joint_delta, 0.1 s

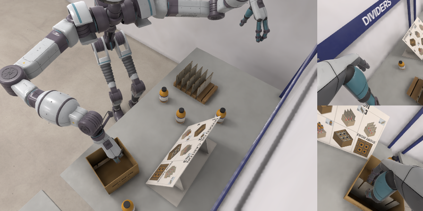R joints 122 58 -94 97 78 -62 30, 795 -308 105, -19 -1 -98, 96 21 -18, 12, tips 22 41 153, 34 74 155, 9 74 154. L joints 90 70 -9 100 73 -106 13, 633 576 439, 0 0 -100, -100 0 0, 119, tips 21 13 152, 30 -130 154, 6 -130 154. Torso joints 374. Base. Camera 1317 -330 1213, -51 27 -82, 46 89 1

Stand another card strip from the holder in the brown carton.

R502495500493509490495499t500500500i500499500m500500500 B500500500
